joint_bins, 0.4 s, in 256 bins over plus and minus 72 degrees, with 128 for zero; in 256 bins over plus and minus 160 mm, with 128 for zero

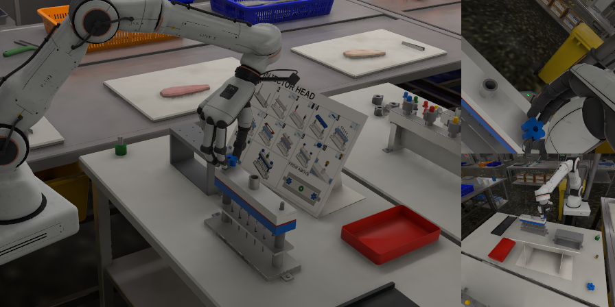R joints 26 33 75 -66 133 103, 494 -300 1047, 0 0 -100, -100 -5 0, 32, tips 20 36 177, 34 89 179, 9 90 178, -14 61 79, -31 59 72. Torso joints 531. Base. Camera -519 -1332 1811, 62 63 -46, 72 -69 4

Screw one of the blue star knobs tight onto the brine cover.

128 129 126 128 131 129 63 126 115 131 129 138 131 128 134 130 128 128 128 128 128 128 128 128 128 128
